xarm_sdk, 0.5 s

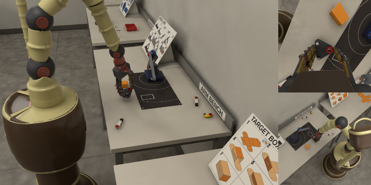R 459 153 61, 19 14 -97, 82 53 23, 69. Base. Camera 249 -1201 901, 17 83 -53, 98 -21 0
arm.set_servo_cartesian([458.9, 153.0, 61.3, 166.5, -0.9, 123.0])
arm.set_gripper_position(441)
base.move(0.0, 0.0, 0.0)

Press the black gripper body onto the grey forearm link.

arm.set_servo_cartesian([494.5, 143.6, 97.2, 137.2, 12.1, 97.0])
arm.set_gripper_position(383)
base.move(0.1, -0.1, 0.0)
